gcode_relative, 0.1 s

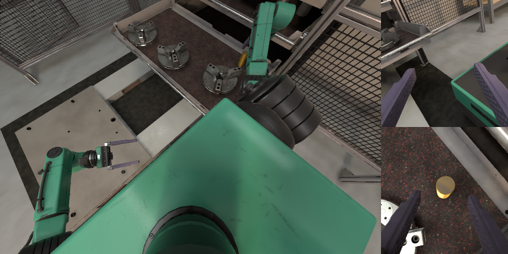R 326 -715 150, 37 -34 -86, -68 -73 0, 64. L 321 63 80, -50 -85 -18, -82 53 -20, 80. Camera 75 -37 626, 28 -25 -93, -69 -72 -1

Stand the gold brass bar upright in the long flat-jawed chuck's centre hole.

T1 G91 G1 X4.5 Y-4.5 Z-11.9
